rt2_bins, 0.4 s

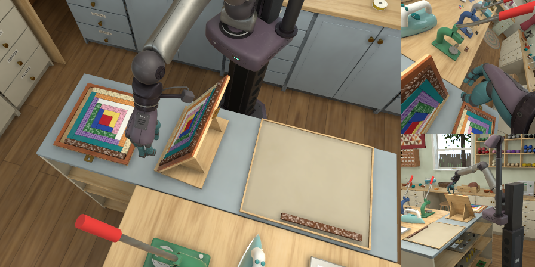R 654 189 1143, -10 -5 -99, 88 46 -11, 25, tips 15 27 124, 23 67 125, 6 67 125, -10 41 66, -21 39 59. Base. Camera 819 525 1894, -33 -31 -89, -70 72 1

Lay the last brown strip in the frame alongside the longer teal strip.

0 96 197 168 129 123 130 190 128 128 128 128 128 128 128 128 128 128 128 128 128 128 128 128 128 128
